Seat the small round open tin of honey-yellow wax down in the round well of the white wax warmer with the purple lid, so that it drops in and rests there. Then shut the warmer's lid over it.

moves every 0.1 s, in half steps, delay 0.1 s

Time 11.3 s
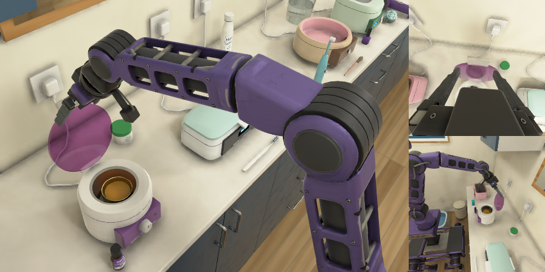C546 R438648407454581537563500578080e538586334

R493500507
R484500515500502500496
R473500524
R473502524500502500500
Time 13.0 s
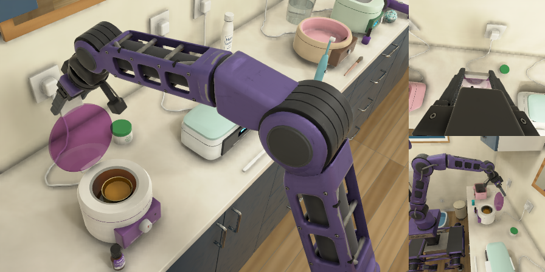C546 R433648412456581537564500577056e532589339

R555496453493500490500
R567504443491500489500
R573514439491498489500
R576526437490498488500
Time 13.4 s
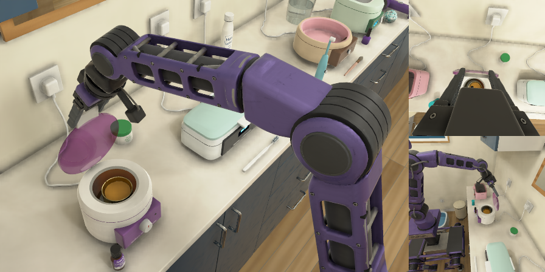C546 R447649399461586532565500576056e544584330

R573536439488500486500
R567548443488500486500
R562558446490500488500
R555568453490500488500
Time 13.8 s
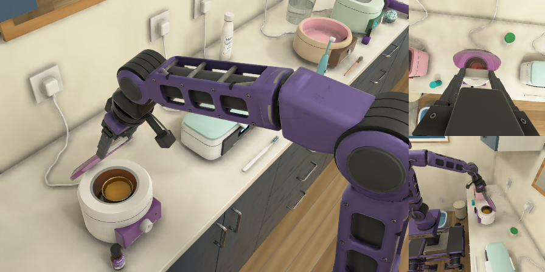C546 R462660387469592526564500576056e552581323

R548576457488500486500
R540584466488500486500
R533588471490498488500
R525588479490498488500
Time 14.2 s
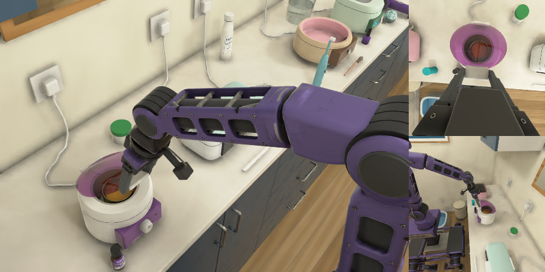C546 R471678379478596519564500577056e552581323

R515578487491500489500
R507556493493500493500
R504534496496500496500
R501520499497500497500
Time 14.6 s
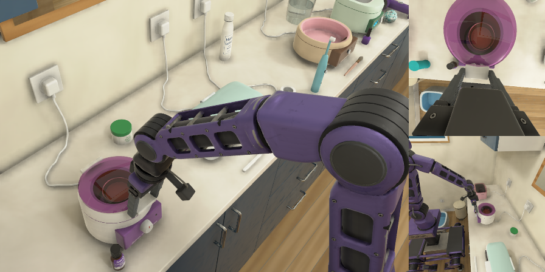C546 R473690378483597514564500577056e547582327

R501514499
hold
hold
R500506500
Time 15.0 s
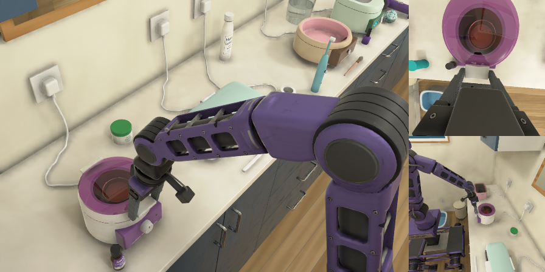C546 R473692377483598514564500577056e546583328

hold
R500506500499500499514
R500504500
hold
hold
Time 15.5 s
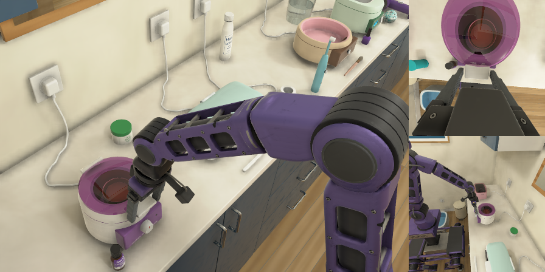C546 R473693377484598513564500577070e545583329

R500496500500500500510
R504488496
R512474490
R525452479
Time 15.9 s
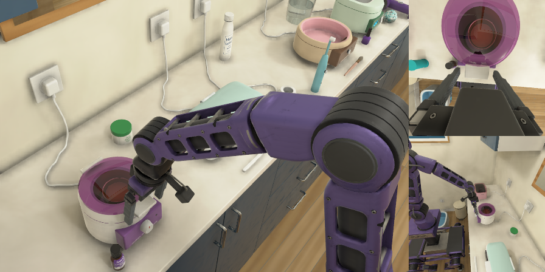C546 R474692377484598513564500577080e546583328

R534434472
R539424468
R537428469
R527446476
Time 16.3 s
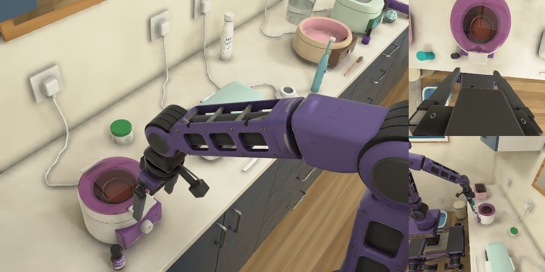C546 R481678372484598513564500577080e557580319

R516466485
R505484494
R501496499
hold
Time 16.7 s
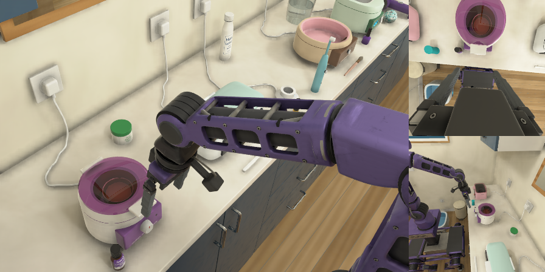C546 R485670368484598513564500577080e564580313

hold
hold
hold
hold
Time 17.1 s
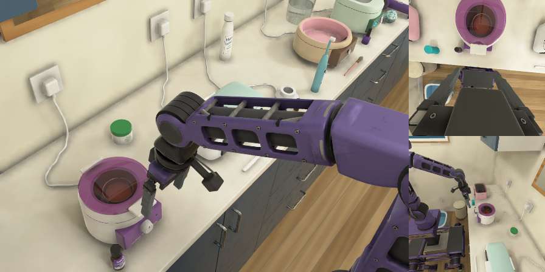C546 R485670368484598513564500577080e564580314

hold
hold
hold
hold
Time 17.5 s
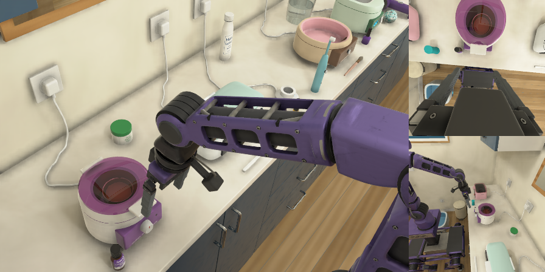C546 R485670368484598513564500577080e564580314

done
